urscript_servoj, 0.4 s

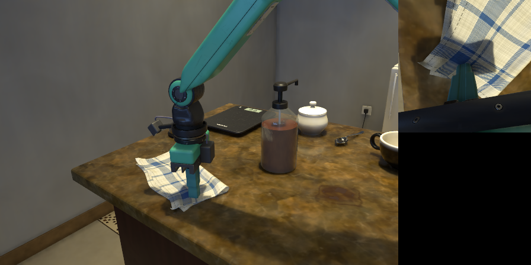R joints -17 39 98 42 -8, 469 145 1014, 1 0 -100, 43 -90 0, 0. Camera 38 559 1386, 65 -66 -37, -73 -68 -7
servoj([-0.2988, 0.6855, 1.7135, 0.7333, -0.1415])
rq_move(255)

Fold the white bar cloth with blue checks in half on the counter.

servoj([-0.2998, 0.6770, 1.7399, 0.7212, -0.1532])
